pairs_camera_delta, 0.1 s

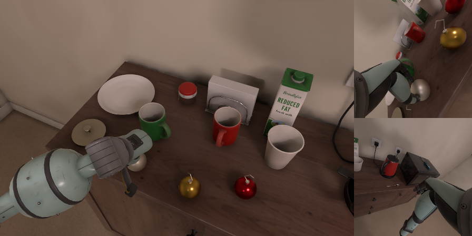R 204 272 160, 2 64 77, 95 -26 19, 96, tips 15 -12 123, 21 106 124, 4 106 125, -13 107 122. L -113 104 752, -26 40 88, -66 59 -47, 21, tips 15 -21 124, 15 -72 125, 6 -43 73, -10 -40 65. Camera 1561, -2 -64 -77

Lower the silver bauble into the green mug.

R: position x=+0 y=+0 z=+1 | L: position x=-1 y=+6 z=+5 rotation rx=+4.7 ry=-0.8 rz=+7.6 grip=-15 thumb thumb_x=+1 thumb_y=-6 thumb_z=-1 index index_x=+1 index_y=+6 index_z=-1 middle middle_x=+0 middle_y=+0 middle_z=-3 ring ring_x=+0 ring_y=+0 ring_z=-3
